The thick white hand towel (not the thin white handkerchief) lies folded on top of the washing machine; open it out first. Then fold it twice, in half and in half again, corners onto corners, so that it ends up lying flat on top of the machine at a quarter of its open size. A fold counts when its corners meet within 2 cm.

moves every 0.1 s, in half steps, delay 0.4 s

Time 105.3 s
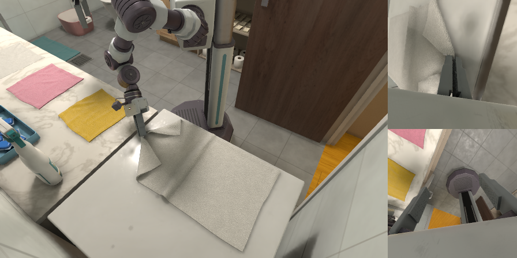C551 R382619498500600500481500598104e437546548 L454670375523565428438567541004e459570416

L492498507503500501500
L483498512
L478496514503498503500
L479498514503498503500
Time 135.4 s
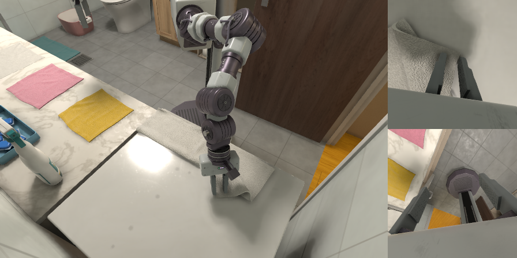C551 R382619499500600500481500598104e437546548 L522674324507591460401501484022e536581406

L509506501
hold
hold
hold
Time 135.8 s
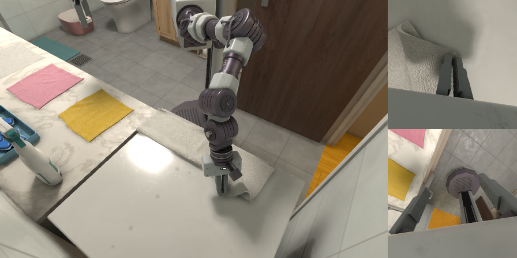C551 R382619498500600500481500598104e437546548 L523675324507591460401501484005e536582406

hold
L511480502499494504500
L520454503499488509500
L524436502497484514500
L528428507495480515500
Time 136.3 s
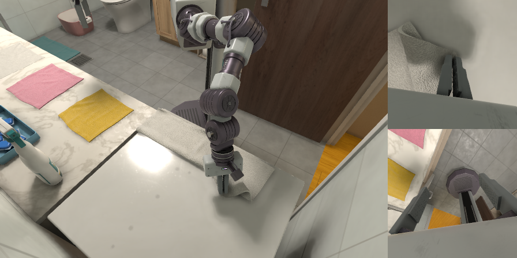C551 R382619499500600500481500598104e437546548 L524675324507591460401500484005e536582406

L536428510493474517500
L543432512493468522500
L553438517491462527500
L560446525487458528500
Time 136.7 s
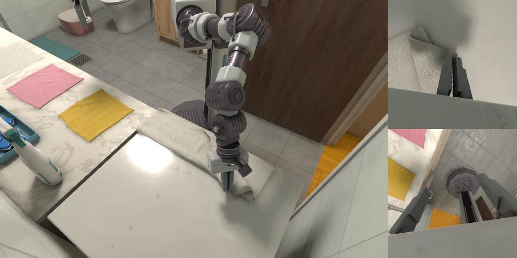C551 R383619498500600501481500598104e437546548 L527667324505591459403494476005e540578410

L566462536482454528500
L567478544478452527500
L561502546480456522500
L555524540485464516500e565550551
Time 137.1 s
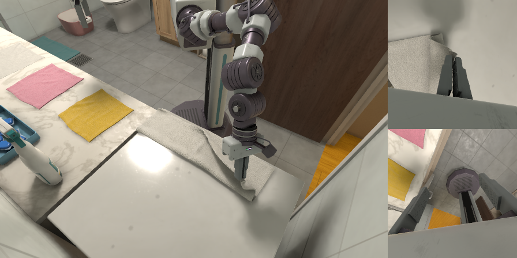C551 R382619498500600500481500598104e437546548 L536653326500589454413478456005e549574419

L545540530487472511500e568602531
L536544523492478507495e563642515
L523530515497488503500e533600503
Le507538495
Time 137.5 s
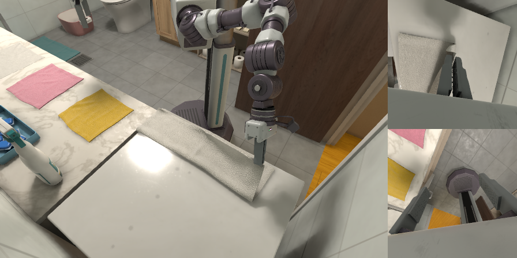C551 R383619499500600500481500598104e437547548 L550649335502581442439455435005e565577434

hold
hold
hold
hold
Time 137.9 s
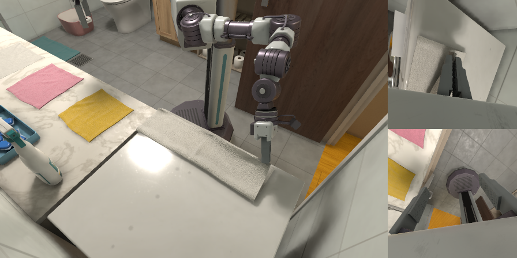C551 R383619498500600500481500598104e437547548 L557657340506578437453447430004e577599440

hold
hold
hold
L510518511500498500500e509542501
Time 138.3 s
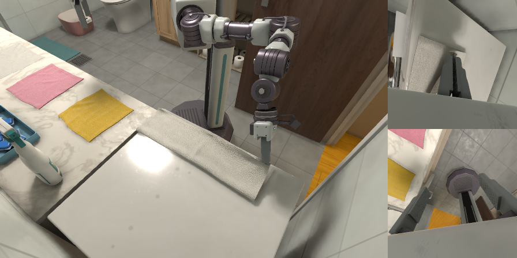C551 R382619499500600500481500598104e437547548 L557657340507578438452448429003e577600439

L523538522503496497500e513582502
L528546524503496497500e510602498
L525544521504496499500e501602497
L520540520502496499500e492608495
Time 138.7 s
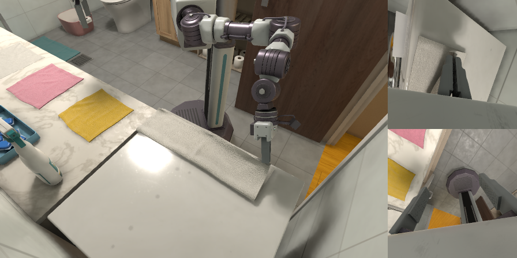C551 R382619498500600500481500598104e437547548 L557657340507578438452448429003e577600439

L516532515e488592496
L510520511e487554492
L504506505502498499500
hold
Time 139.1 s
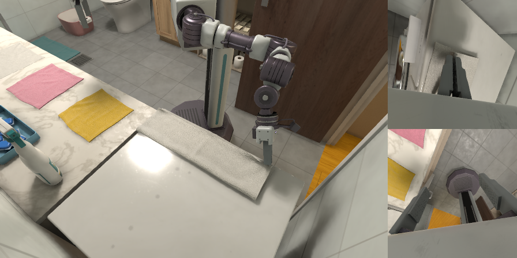C551 R383619498500600500481500598104e437547548 L562667344509579439453450427003e580619440

hold
L501496504500500500510
L502490506500500500520
L505480513506500498500e506458498
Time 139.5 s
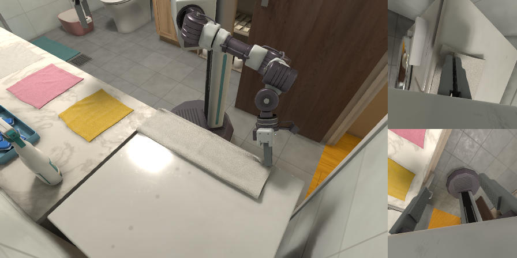C551 R382619498500600500481500598104e437546548 L564671346510579440454450426003e578632440

L505468519514502497517e509416497
L493454522526506497500e491362476
L478442521538508495500e465332455
L452438520543506495500e430328436
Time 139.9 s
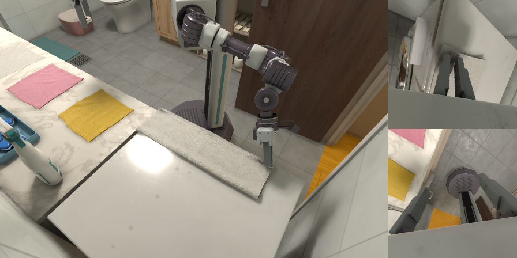C551 R382619498500600500481500598104e437546548 L564670347511580441454451426015e578631439

L425442521544504497503e402348429
L405454532537502497500e402374446
L396474553525502499500e421400475
L393488568515500501500e441416500
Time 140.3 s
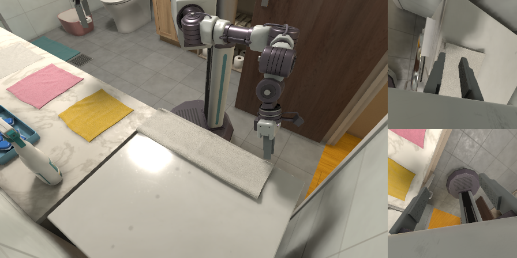C551 R383619499500600500481500598104e437546548 L561660351512590459449470419028e576605435

L392496577509498501500e448424510
L391502580507498502500e455444506
L391504580505500502503e464472494
L388506579505500502500e464486483
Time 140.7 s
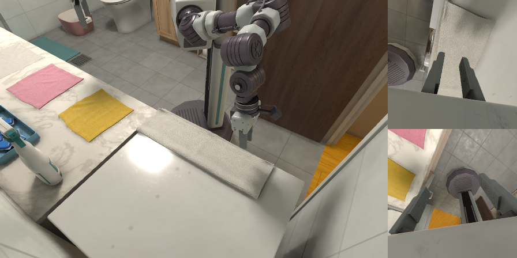C551 R382619498500600501481500598104e437547548 L540652358513597481448490415031e558577425

L389504576505498502500e450474484
L390502578505498502500e438472482
L391502580505498502500e437484474
L388502579505498502500e433494467
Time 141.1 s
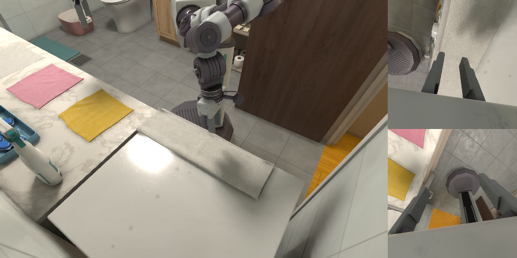C551 R382619498500600500481500598104e437546548 L516652375513598486449494414033e548564426

L389504576505498502500e424496466
L399504573505500502503e420494472
L411502564503500503500
L436500547503500503500
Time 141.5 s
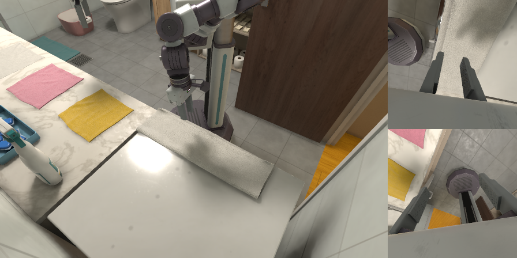C551 R382619498500600500481500598104e437546548 L492653391514599490451498413034e535559422

L471498521501500504500
hold
hold
hold
